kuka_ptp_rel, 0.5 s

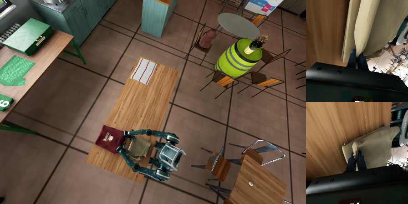R joints 84 -5 -100 22 -65 113 -61, 502 -62 834, -61 2 -80, -80 0 61, 7. L joints 87 7 -107 36 119 -111 -61, 502 129 834, -60 2 -80, -80 0 60, 8. Torso joints 305. Base. Camera 473 74 2724, -1 -37 -93, -93 -34 15

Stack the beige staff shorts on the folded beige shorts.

R: PTP_REL {A1 0.66, A2 1.38, A3 0.40, A4 2.42, A5 0.32, A6 -0.43, A7 1.11}
R: GRIP(22.2)
L: PTP_REL {A1 0.28, A2 -0.63, A3 0.09, A4 -1.15, A5 -0.27, A6 -0.78, A7 -0.23}
L: GRIP(22.5)
